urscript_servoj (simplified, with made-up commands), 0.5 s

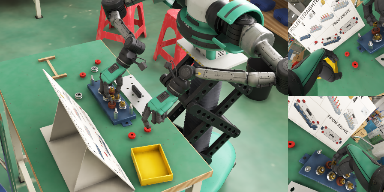R joints 78 19 -86 103 36 -88 84, 486 51 79, 0 0 -100, 100 0 0, 11, tips 15 30 124, 24 56 125, 6 56 125, -10 40 61, -21 40 55. L joints 97 89 -106 138 45 -58 62, 413 269 94, 0 0 -100, -100 1 0, 41, tips 15 -19 124, 23 -75 125, 6 -75 125, -10 -40 66, -21 -39 59. Torso joints 245. Base. Camera 997 1161 1053, -40 -67 -62, -88 48 5
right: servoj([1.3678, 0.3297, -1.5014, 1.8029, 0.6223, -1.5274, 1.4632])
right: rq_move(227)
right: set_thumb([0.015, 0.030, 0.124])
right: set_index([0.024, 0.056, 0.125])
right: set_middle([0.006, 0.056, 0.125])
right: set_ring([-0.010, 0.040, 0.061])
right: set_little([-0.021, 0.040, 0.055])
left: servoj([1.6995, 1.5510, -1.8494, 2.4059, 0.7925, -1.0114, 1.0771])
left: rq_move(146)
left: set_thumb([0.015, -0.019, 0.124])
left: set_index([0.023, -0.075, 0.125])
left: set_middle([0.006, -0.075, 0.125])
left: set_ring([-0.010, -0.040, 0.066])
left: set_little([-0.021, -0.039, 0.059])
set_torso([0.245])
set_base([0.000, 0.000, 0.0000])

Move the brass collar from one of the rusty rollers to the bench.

right: servoj([1.3975, 0.6483, -1.4438, 2.0414, 0.7110, -1.4522, 1.3189])
right: rq_move(255)
right: set_thumb([0.016, 0.040, 0.121])
right: set_index([0.023, 0.052, 0.124])
right: set_middle([0.006, 0.052, 0.123])
right: set_ring([-0.010, 0.042, 0.057])
right: set_little([-0.021, 0.041, 0.051])
left: servoj([1.7092, 1.3020, -1.8162, 2.3719, 0.7828, -1.1437, 1.2580])
left: rq_move(144)
left: set_little([-0.021, -0.039, 0.060])
set_base([0.000, 0.000, -0.0001])
